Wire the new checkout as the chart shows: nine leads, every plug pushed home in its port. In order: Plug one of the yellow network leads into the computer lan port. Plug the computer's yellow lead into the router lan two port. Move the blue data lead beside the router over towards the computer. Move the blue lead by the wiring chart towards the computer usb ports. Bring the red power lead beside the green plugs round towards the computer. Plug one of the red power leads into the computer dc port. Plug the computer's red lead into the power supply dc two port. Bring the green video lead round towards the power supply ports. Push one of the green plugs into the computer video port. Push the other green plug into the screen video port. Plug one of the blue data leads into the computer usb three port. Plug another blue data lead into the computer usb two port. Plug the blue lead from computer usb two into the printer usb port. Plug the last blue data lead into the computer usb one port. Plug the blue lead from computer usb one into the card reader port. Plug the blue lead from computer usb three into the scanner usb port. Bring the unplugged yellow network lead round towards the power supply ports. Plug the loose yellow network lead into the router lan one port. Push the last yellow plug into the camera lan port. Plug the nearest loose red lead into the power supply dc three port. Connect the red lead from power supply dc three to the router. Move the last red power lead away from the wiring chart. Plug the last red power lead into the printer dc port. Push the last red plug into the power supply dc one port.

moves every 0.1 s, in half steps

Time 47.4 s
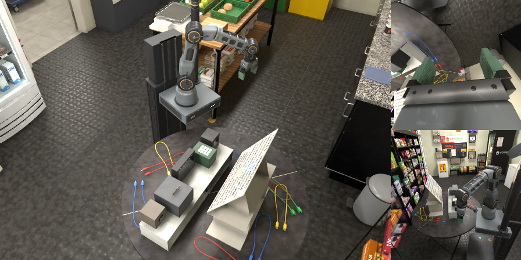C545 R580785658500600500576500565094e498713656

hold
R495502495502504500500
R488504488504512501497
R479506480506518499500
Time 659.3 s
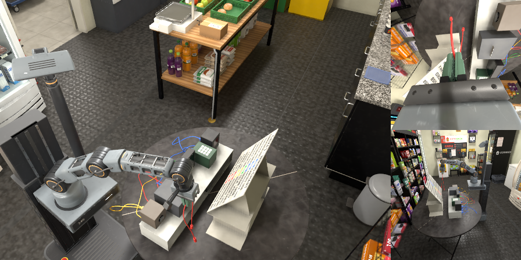C545 R494771427512599495411512543003e410741453

R480434509499496494500
R476436510499494494500
R473440514497494495500
R469444519497494495500
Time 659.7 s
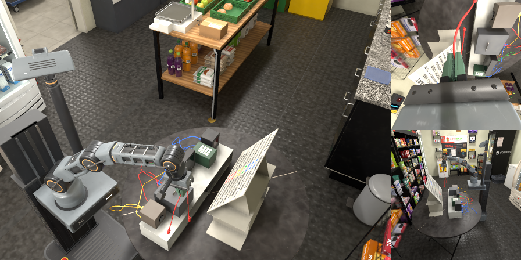C545 R489757430516598494410517540003e404735455

R464448523499492496500
R457452526498492498500
R455460529500492500500
R452466533500490500500
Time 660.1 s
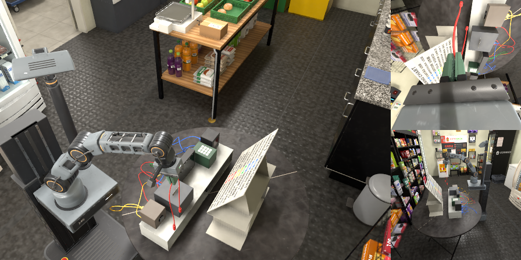C545 R480747436519598494408520534003e393726459

R450470534500490500500
R447474540500490502500
R446480544499488504500
R446488544501488504500
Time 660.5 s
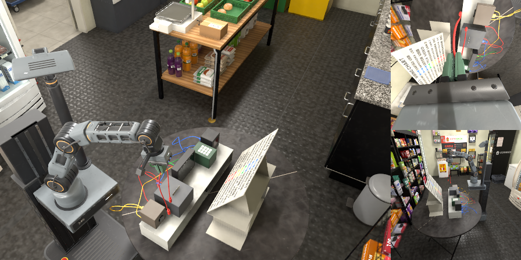C545 R469741445519598495405519526003e381718464

R448492546501488504500
R450496549501488504500
R451502553501486506500
R453504555501486506500
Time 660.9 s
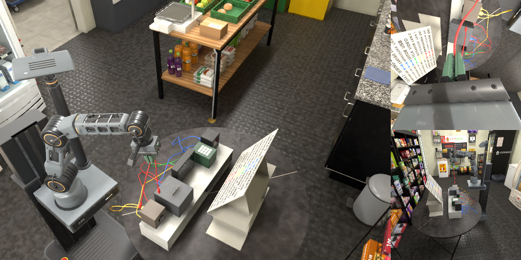C545 R457740456516599497403516516003e369714468

R454504557501488506500
R456506560501488506500
R460508562501486506500
R465508563501486506500
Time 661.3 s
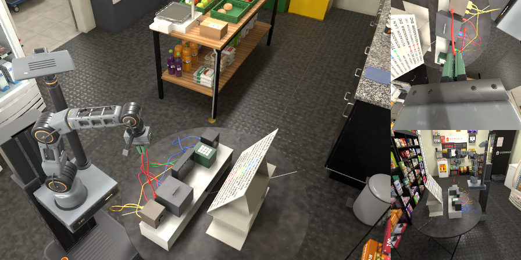C545 R448742469512599499401512506003e360713470

R469508564501486506500
R474508561499488504500
R484506538500492502500
hold
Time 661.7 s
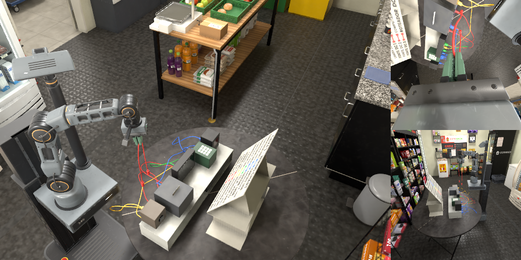C545 R442744482509600499400509498003e356712471

hold
hold
R491506529500494502500
R483512558499488504500
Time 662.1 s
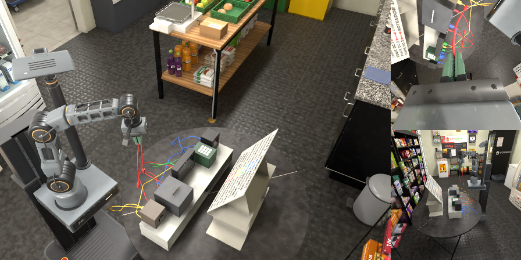C545 R442744484508600500400508496003e356712471

R480514572499486504500
R482514572501486504500
R487516571501486504500
R490516571499486504500
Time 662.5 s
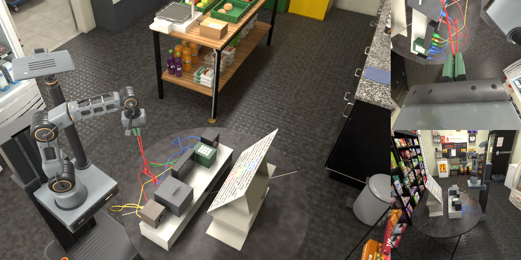C545 R438748500505600500401505485003e357712472

R492516572499488504500
R491518569502488502500
R493520570502488502500
R497520568500488502500
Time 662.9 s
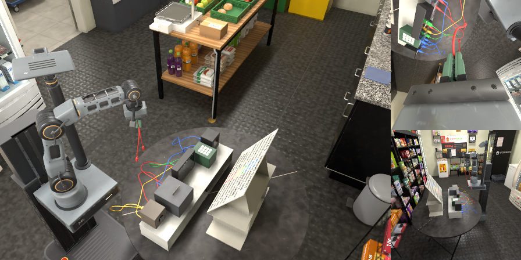C545 R436752516503600500403503475003e361713476

R503522571500488502500
R505524572500488502500
R507526568500488502500
R509526568502488500500
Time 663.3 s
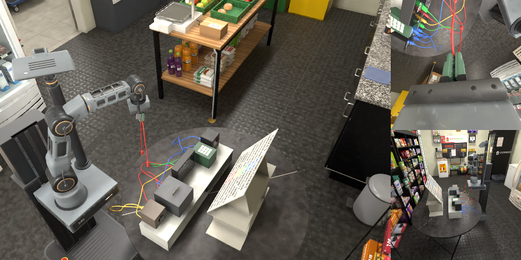C545 R437757532501600499406501466003e369715483

R513528567502490500500
R516530565500490500500
R516530563500490500500
R514528561502490500500
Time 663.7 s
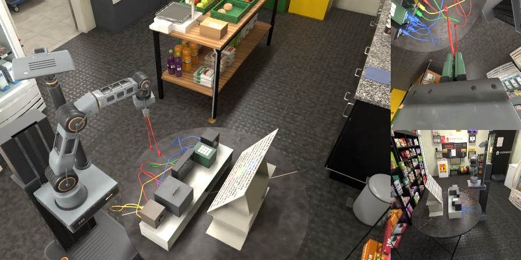C545 R441764546501600499409500459003e376720492

R516532561502490500500
R518536562500492500500
R519538560500492500500
R517538555500492500500
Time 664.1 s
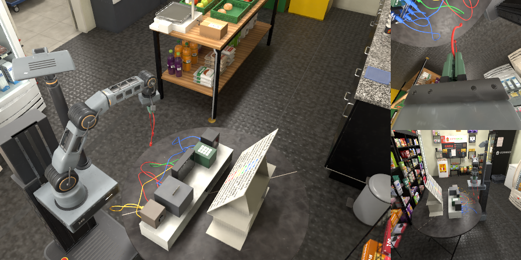C545 R445771560500600499412500453003e384727502

R518538552500492500500
R520538550502494498500
R519538548502494498500
R517536543500494500500
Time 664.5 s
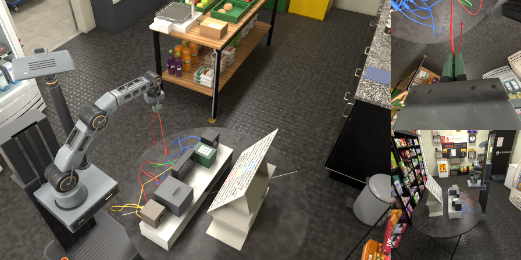C545 R449780571500600500415500448003e390736511

R516532537500494500500
R515528531
R512524524500498500500
R511520520500498500500
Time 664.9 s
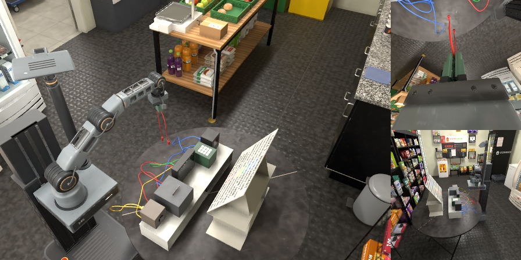C545 R453787579500600499416500445003e395747518

R508514515
R504510511500498500500
R503508509
R505508507
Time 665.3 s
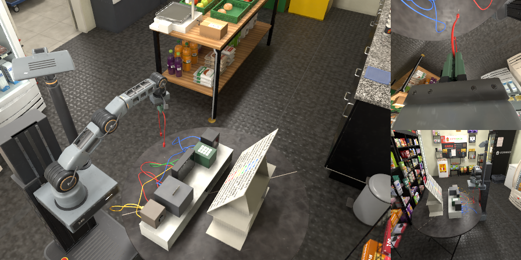C545 R454789582500600499417500444003e397752520

hold
R502502502
hold
hold
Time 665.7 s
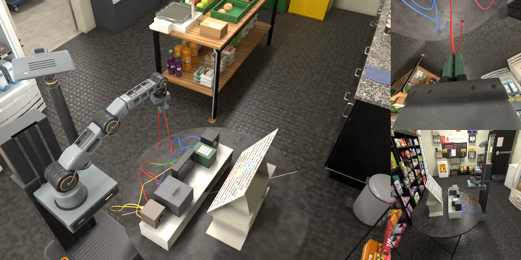C545 R455790582500600499417500444003e398754521

hold
hold
hold
hold
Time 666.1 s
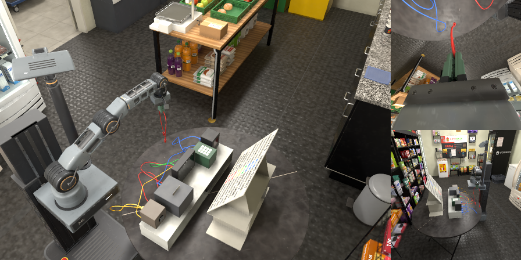C545 R455790582500600499417500444003e398754521

hold
hold
hold
hold
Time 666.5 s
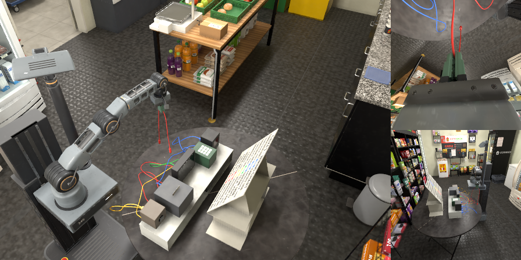C545 R455790582500600499417500444003e398754521

hold
hold
hold
hold
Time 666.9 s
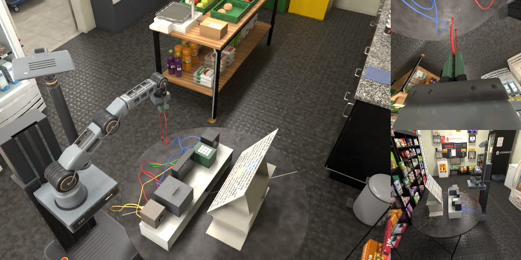C545 R455790582500600499417500444003e398754521

hold
hold
hold
hold
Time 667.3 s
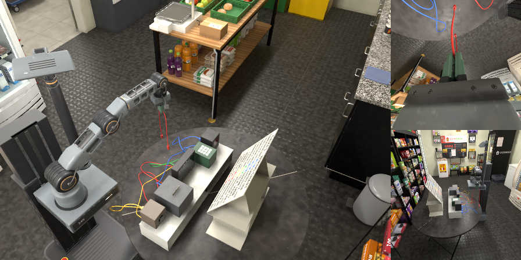C545 R455790582500600499417500444003e398754521

hold
hold
hold
hold
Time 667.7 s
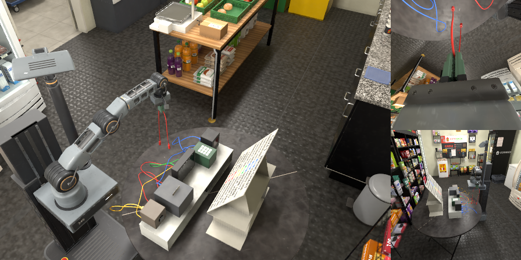C545 R455790582500600499417500444003e398754521

hold
hold
hold
hold
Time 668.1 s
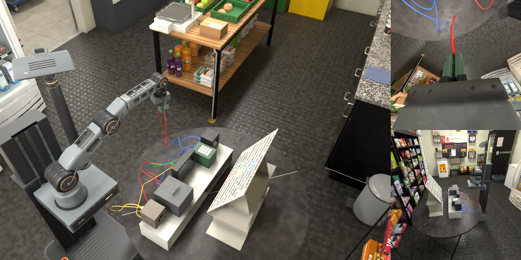C545 R455790582500600499417500444003e398754521

hold
hold
hold
hold
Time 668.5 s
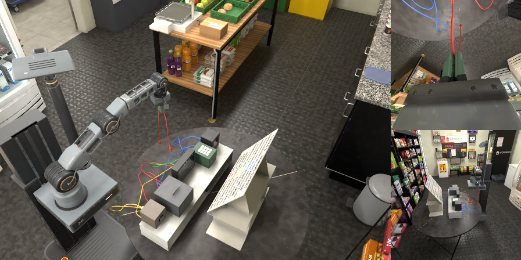C545 R455790582500600499417500444003e398754521

hold
hold
hold
hold
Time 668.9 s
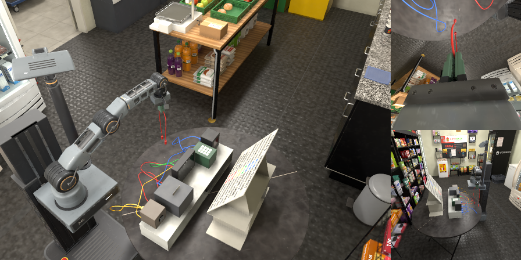C545 R455790582500600499417500444003e398754521

hold
hold
hold
hold
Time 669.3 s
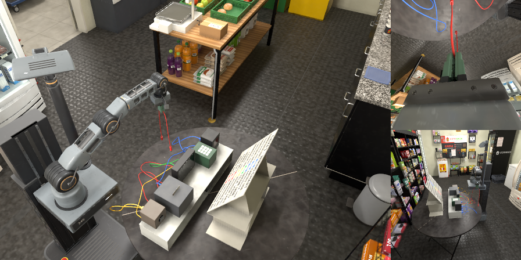C545 R455790582500600499417500444003e398754521

hold
hold
hold
hold
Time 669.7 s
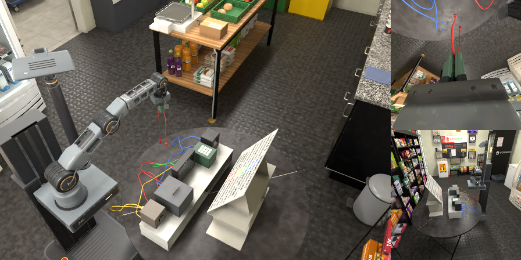C545 R455790582500600499417500444003e398754521

hold
hold
hold
hold
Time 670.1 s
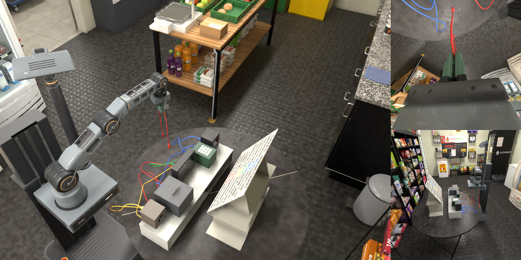C545 R455790582500600499417500444003e398754521

hold
hold
hold
hold
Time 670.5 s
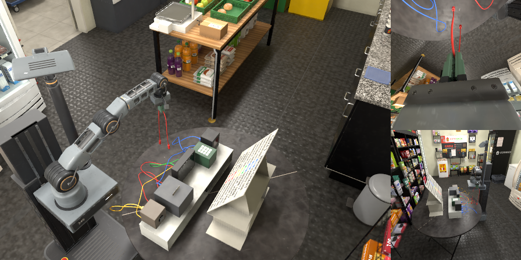C545 R455790582500600499417500444003e398754521

hold
hold
hold
hold
